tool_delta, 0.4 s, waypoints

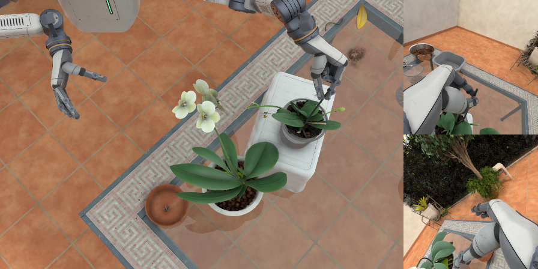R -295 917 451, 81 27 -52, -56 10 -82, 96, tips 15 -12 123, 21 106 124, 4 106 125, -13 107 122, -28 104 102. L 289 825 410, -3 68 -73, -100 -1 3, 0, tips 15 -39 124, 17 -53 126, 6 -45 63, -10 -43 56, -22 -42 51. Camera 1379, 0 94 35, 100 0 0

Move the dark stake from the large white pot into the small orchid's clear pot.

R500500500 L488501512500500500501t502490497i502510496m500500500r500501500l501501500
